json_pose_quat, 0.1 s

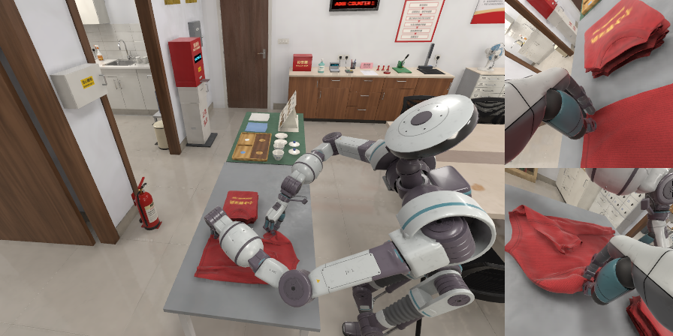R 586 -147 53, 5 6 -100, 69 72 8, 0, tips 23 53 151, 32 70 154, 6 66 152. L 887 -99 43, 16 4 -99, -32 95 -2, 9, tips 21 -43 153, 30 -73 155, 6 -73 154. Base. Camera 544 809 1075, 13 -82 -55, -99 -14 -2
{"right": {"position": [0.586, -0.147, 0.053], "rotation": [0.012, 0.371, 0.928, 0.039], "gripper": 0.000, "thumb": [0.023, 0.053, 0.151], "index": [0.032, 0.070, 0.154], "middle": [0.006, 0.066, 0.152]}, "left": {"position": [0.887, -0.099, 0.043], "rotation": [0.084, -0.162, 0.983, 0.006], "gripper": 0.009, "thumb": [0.021, -0.043, 0.153], "index": [0.030, -0.073, 0.155], "middle": [0.006, -0.073, 0.154]}, "base": [0.000, 0.000, 0.000]}

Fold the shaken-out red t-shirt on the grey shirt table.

{"right": {"thumb": [0.025, 0.078, 0.139], "index": [0.029, 0.051, 0.145], "middle": [0.007, 0.062, 0.149]}, "left": {"position": [0.885, -0.099, 0.041], "rotation": [0.078, -0.161, 0.984, 0.003], "gripper": 0.020, "thumb": [0.021, -0.036, 0.153], "index": [0.030, -0.080, 0.155], "middle": [0.006, -0.080, 0.154]}}
